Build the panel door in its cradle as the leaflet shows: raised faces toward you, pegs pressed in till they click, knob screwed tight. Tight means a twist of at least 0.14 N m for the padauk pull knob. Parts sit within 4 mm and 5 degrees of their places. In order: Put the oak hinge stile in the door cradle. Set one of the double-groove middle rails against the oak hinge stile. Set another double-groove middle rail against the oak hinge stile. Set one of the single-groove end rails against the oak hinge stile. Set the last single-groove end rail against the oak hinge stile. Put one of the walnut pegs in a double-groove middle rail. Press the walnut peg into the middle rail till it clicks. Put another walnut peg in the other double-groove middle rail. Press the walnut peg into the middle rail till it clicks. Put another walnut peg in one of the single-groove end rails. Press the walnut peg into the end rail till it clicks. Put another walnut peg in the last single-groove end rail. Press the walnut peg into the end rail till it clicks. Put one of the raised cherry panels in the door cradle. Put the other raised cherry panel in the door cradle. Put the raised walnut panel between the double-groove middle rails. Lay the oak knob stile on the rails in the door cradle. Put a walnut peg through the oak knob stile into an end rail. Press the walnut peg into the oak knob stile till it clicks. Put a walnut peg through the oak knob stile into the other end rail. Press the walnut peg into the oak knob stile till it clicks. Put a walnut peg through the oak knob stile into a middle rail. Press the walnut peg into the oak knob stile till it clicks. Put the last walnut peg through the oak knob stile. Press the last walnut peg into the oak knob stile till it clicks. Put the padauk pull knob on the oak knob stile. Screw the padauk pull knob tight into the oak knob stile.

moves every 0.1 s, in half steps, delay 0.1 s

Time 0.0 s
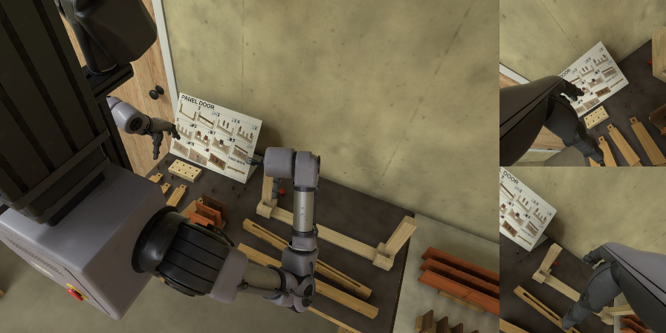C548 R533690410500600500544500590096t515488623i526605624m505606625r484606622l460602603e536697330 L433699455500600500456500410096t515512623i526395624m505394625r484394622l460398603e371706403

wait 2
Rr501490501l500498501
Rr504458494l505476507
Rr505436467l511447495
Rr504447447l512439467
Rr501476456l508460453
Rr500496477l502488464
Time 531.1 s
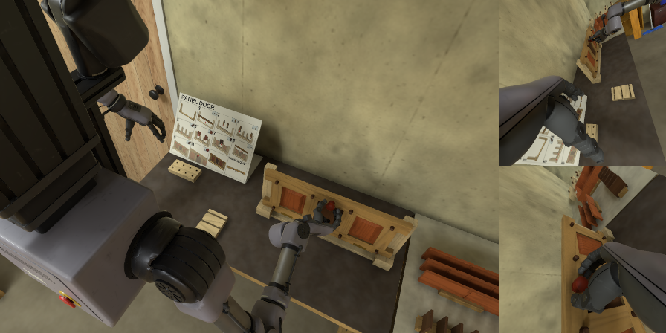C548 R578726412544500590578550462040t514520624i523574625m505574625r489541564l473538558e513709302 L416691456499600500400499492096t515512623i526395624m505394625r484394622l460398603e344687414

hold
R500500500493500486500
R500500500484500465500
R498502500475500446500
R498500500468502432500
R498502500464502426500
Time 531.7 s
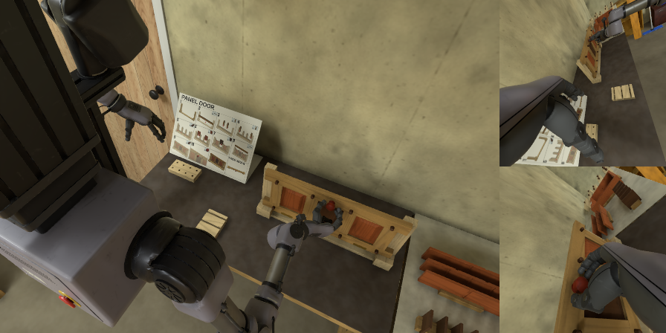C548 R578726412543500590587526458039t515520624i523574625m505574625r489540566l473538560e507711304 L416691456499600500400499492096t515512623i526395624m505394625r484394622l460398603e344687414

R498502502464500426500
R498500500468500428500
R498498500468502428500
R498500502466502428500
R498500504466500426500
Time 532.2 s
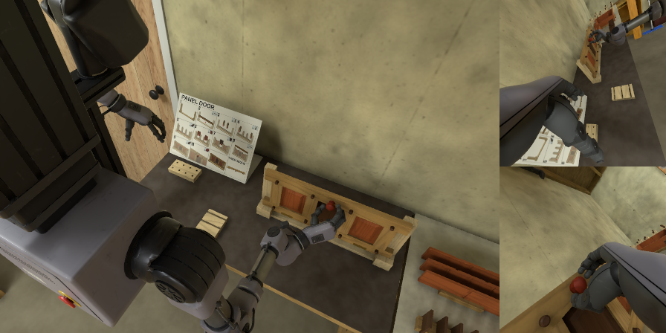C548 R578726411544501590579451462039t515520624i523574625m505574625r489540566l473538560e495714314 L416691456499600500400499492096t515512623i526395624m505394625r484394622l460398603e344687414

R498500502461500416500
R498500502458498405500
R500500502454498399500
R500500502454498399500
R500500500452498399500
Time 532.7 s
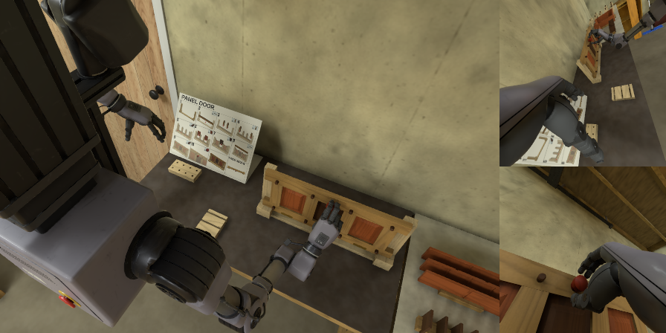C548 R577726412545501589514401494039t515520624i523574625m505574625r489540566l473538560e505712322 L416691456499600500400499492096t515512623i526395624m505394625r484394622l460398603e344687414

R502500498452498399500
R502500496452498397500
R504500498452498397500
R502500498452498399500
R502500498450498399500
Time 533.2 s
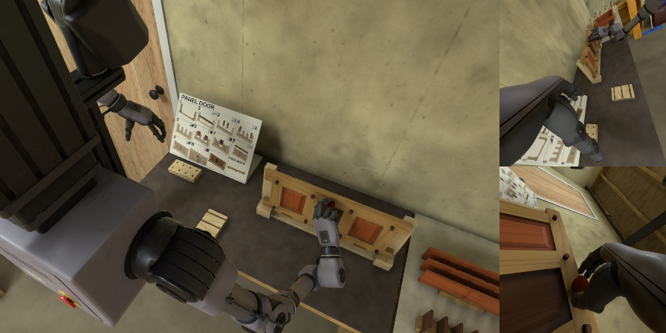C548 R577727412545500589430438535039t515520624i523574625m505574625r489540566l473538560e519707315 L416691456499600500400499492096t515512623i526395624m505394625r484394622l460398603e344687414

R502500496450498399500
R502498498452498399500
R502496498450498397500
R502496498450498399500
R502496498455498409500
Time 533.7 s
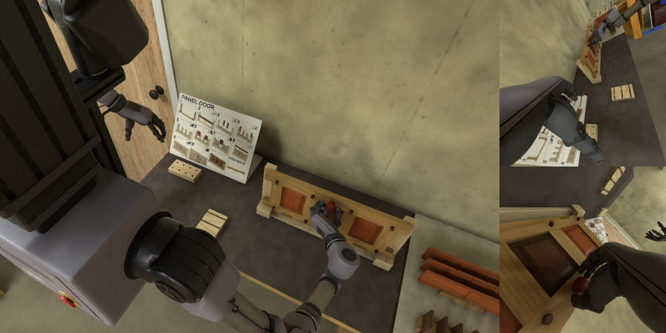C548 R578727412545500589418540541039t515520624i523574625m505574625r489540566l473538560e528701298 L416691456499600500400499492096t515512623i526395624m505394625r484394622l460398603e344687414

R502498498461498420500
R500498500464498428500
R500500500464498430500
R502500500466498432500i500499500m500498500
R504498498475500450500t500504501i500495500m500495500
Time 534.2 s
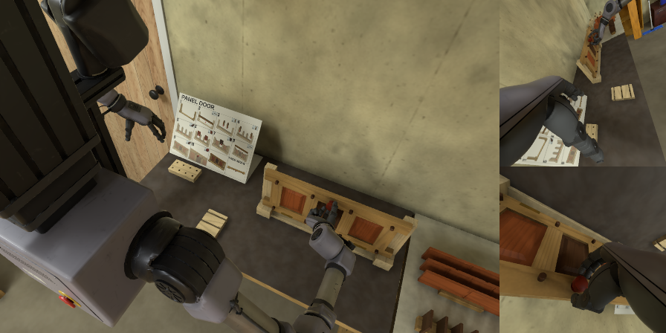C548 R578727412544500590473595513039t515520624i523574625m505574625r489540566l473538560e534695293 L416691456499600500400499492096t515512623i526395624m505394625r484394622l460398603e344687414

R502498498484502471500t500508500i499492500m500492500
R502500500491500485500t500511500i499489500m500490500
Rt500510500i500495500m500495500
R500500500t501499500i499495500m500500499
Rt502511497i500494498m500494497r500500499l500500499
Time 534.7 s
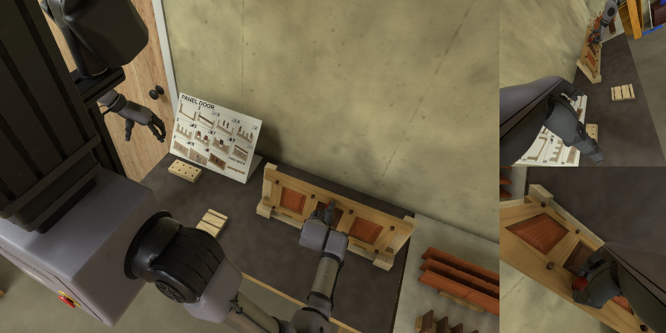C548 R578726411544500590500600500024t514527625i522565626m505566626r489540566l473538560e534695294 L416691456499600500400499493096t515512623i526395624m505394625r484394622l460398603e344687414

R500500502502500502500t503525491i499487496m500486494r500500497l500500497
R500500502509500517500t503530489i499486495m500484494
R498502500516500535500t502525491i499488496m500487495r500500497
R498502500523500551500t503526491i499487495m500486495r500500497l500500498
R498502500530500564500t503528490i499486495l500500498
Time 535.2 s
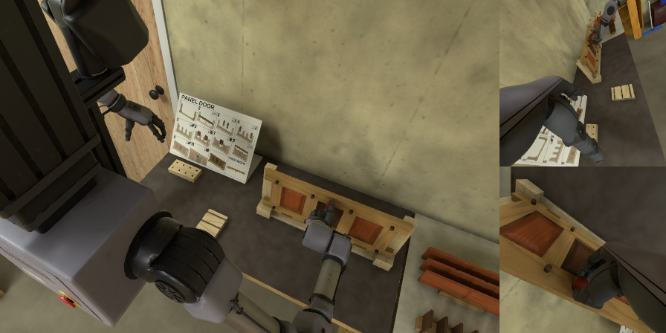C548 R578726411544501590482598508021t515528624i522564625m505565625r489540562l473538557e534694293 L416691456499600500400499492096t515512623i526395624m505394625r484394622l460398603e344687414

R500502500536500572500t504531488i499484495m500484494r500500497l500500498
R500502500538500576500t504534485i499483494m500482492r500501497l500500498
R500502500539502578500t504536484i499482493m500481492l500501498
R498500502543502587500r500501498l500501498
R498500502547502591500r500501498l500501498
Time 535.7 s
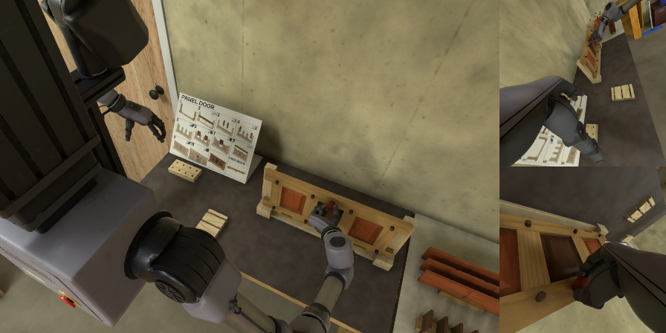C548 R578727411544501590429562534021t514529624i522564625m505565625r488541558l473538554e530698296 L416691456499600500400499492096t515512623i526395624m505394625r484394622l460398603e344687414

R498500502547502591500
R498500502545502593500t505534485r500501499l500501498
R500498502545502593500t505533486i499483494m500482492r500501499
R500498502545502591500
R500498502547502593500t505532487i499484494
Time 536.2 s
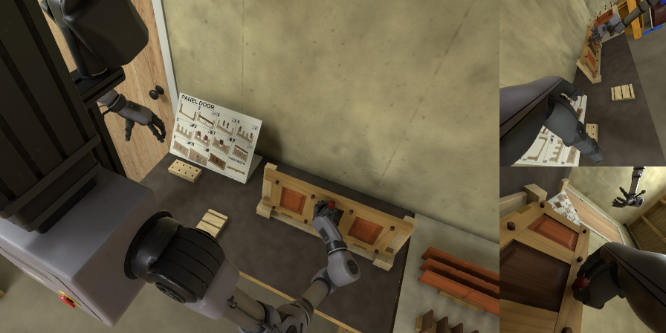C548 R577727412543501590418460540021t514529624i522563625m505565625r488542556l472540551e521706313 L416691456499600500400499492096t515512623i526395624m505394625r484394622l460398603e344687414

R500498502545502593500
R500498502543502593500
R500498500545502593500t505531488m500483493
R500498500545502593500
R500498500544502595500
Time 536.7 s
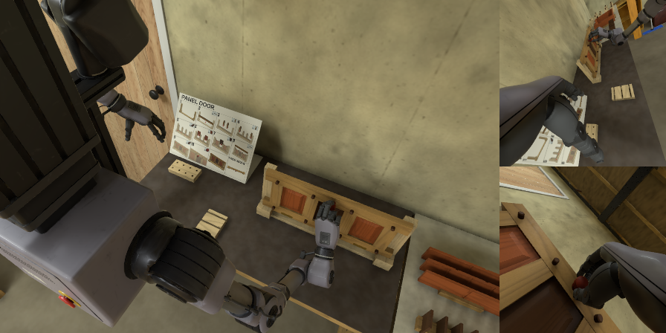C548 R577726412544500590485401508021t515529624i522564625m505565625r488543556l472540551e509710323 L416691456499600500400499492096t515512623i526395624m505394625r484394622l460398603e344687414

R500500500543502593500
R502500500543502591500m500484493
R502500498541502589500
R502500498539502584500
R502502498537502578500
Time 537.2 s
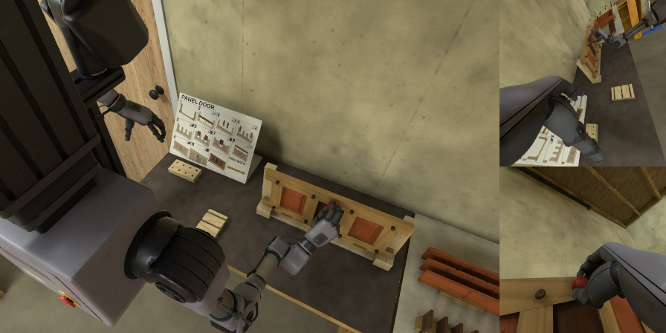C548 R577726412544500590558424472021t515528624i522564625m505565625r488543556l472540551e497714319 L416691456499600500400499492096t515512623i526395624m505394625r484394622l460398603e344687414

R502502500534500572500
R502502498532500570500t502531487
R502500498532500570500
R502502500532500570500
R504502500532498570500
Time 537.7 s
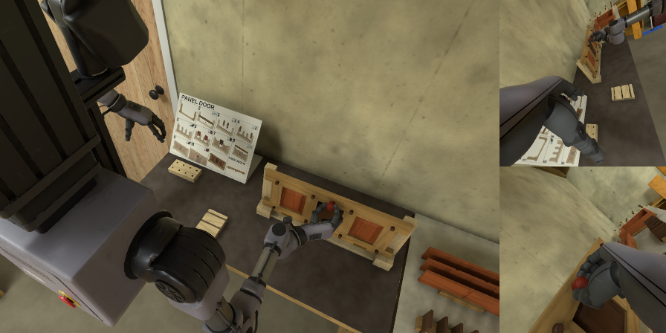C548 R577726412545500589589491456021t515528624i522563625m505565625r488543556l472540551e499714309 L416691456499600500400499492096t515512623i526395624m505394625r484394622l460398603e344687414

R502502498530498568500t503530488
R502502498523498553500t501515496i499492498m500492497
R502502500514498533500t501500500i500500501m500499500
R500502500507500516500t500499500i500501500m500501500
hold
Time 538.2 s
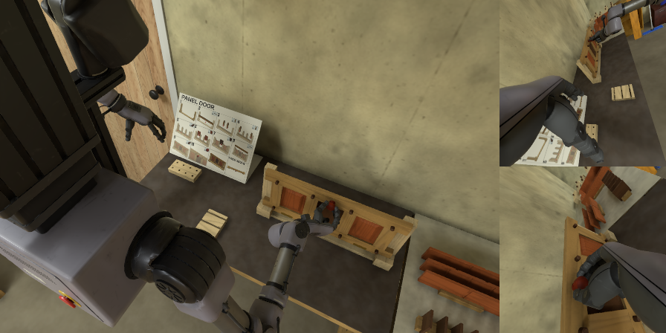C548 R578726412544500590579548461022t514528624i522564626m505566626r488543556l472540551e512709302 L416691456499600500400499492096t515512623i526395624m505394625r484394622l460398603e344687414

R500502502500500502500t500500499i500501499m500501500
Rt500499500m500501500
Rt500495500i500505500m500505500r500500501l500500501
R500500500497500490500t500492500i501509500m500508500r500499505l500499504
R500500500488498471500t501494500i501509500m500505500r500497506l501498505
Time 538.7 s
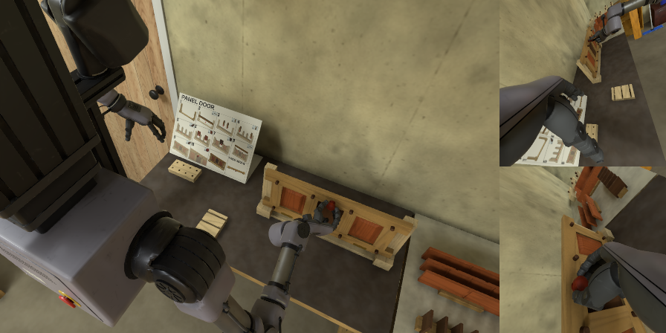C548 R578726412544501590577550461028t514525624i522567625m505569626r488543556l472540551e512709303 L416691456499600500400499492096t515512623i526395624m505394625r484394622l460398603e344687414

R498500500477500453500t501497500i500504500r500497507l501498506
R498500498468500434500r500499505l500499505
R498500500464500426500t500501500r500500504
R498502500466502426500i500499500l500500502
R498500500468502428500
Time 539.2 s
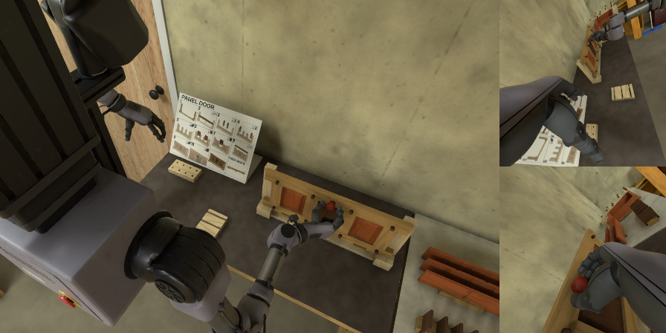C548 R578726412543501590590499457040t515519624i523574625m505574626r489540565l473538558e502713307 L416691456499600500400499492096t515512623i526395624m505394625r484394622l460398603e344687414

R498500502468500430500
R500500500466502428500
R498500502466502426500
R498498504465500420500
R498498502459498409500
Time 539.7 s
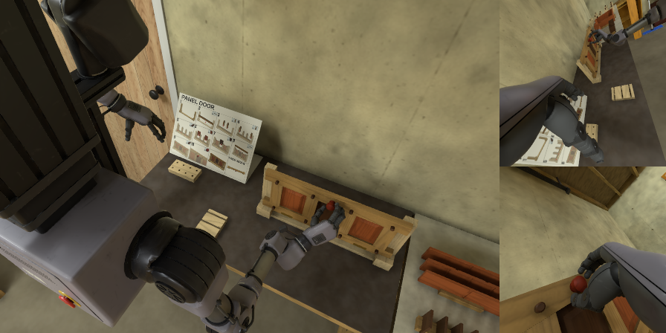C548 R578726412545501589565431469039t515520624i523574625m505574626r489540566l473538559e496714317 L416691456499600500400499492096t515512623i526395624m505394625r484394622l460398603e344687414

R498500502454498401500
R500502500452498399500
R502500500452498397500
R502500498452498397500
R502500498452498397500
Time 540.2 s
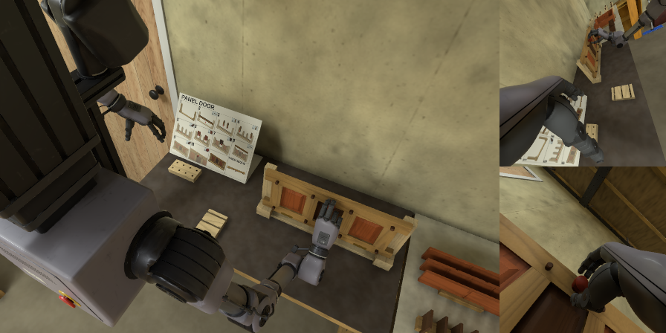C548 R577727412545501589483402510039t515520624i523574625m505574626r489540566l473538559e510710322 L416691456499600500400499492096t515512623i526395624m505394625r484394622l460398603e344687414

R502502498452498399500
R502500498450498399500
R502498496450496397500
R502500496450496397500
R502498498450498397500
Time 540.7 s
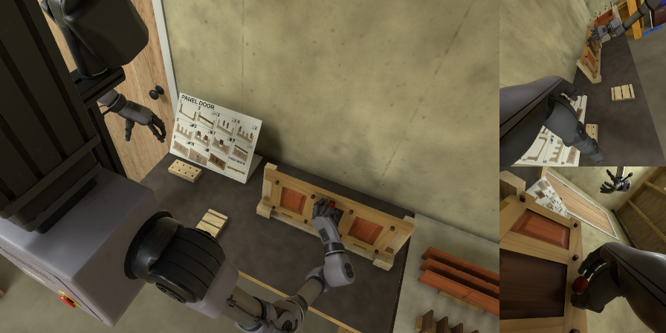C548 R578727412545501590412480544039t515520624i523574625m505574626r489540566l473538559e524704306 L416691456499600500400499492096t515512623i526395624m505394625r484394622l460398603e344687414

R502498498452498399500
R502498498452498399500
R502496498454498403500
R502496498459498415500
R500498498462498426500
